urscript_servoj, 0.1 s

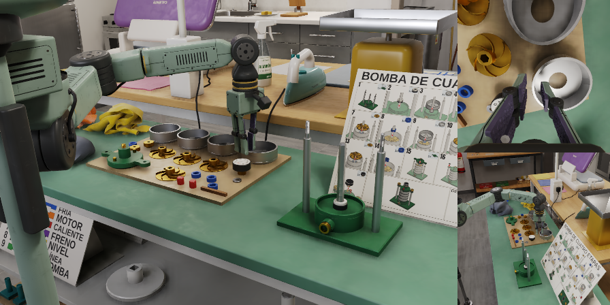R joints -40 95 85 90 84 95 55, 777 -54 60, 0 0 -100, 96 -28 0, 22. Torso joints 618. Base. Camera -210 -719 495, 75 55 -36, 58 -81 -4
servoj([-0.6922, 1.6655, 1.4894, 1.5723, 1.4730, 1.6549, 0.9671])
rq_move(209)
set_torso([0.618])
set_base([0.000, 0.000, 0.0000])

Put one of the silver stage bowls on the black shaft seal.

servoj([-0.6937, 1.6527, 1.5026, 1.5774, 1.4868, 1.6411, 0.9662])
set_base([0.000, 0.000, -0.0001])
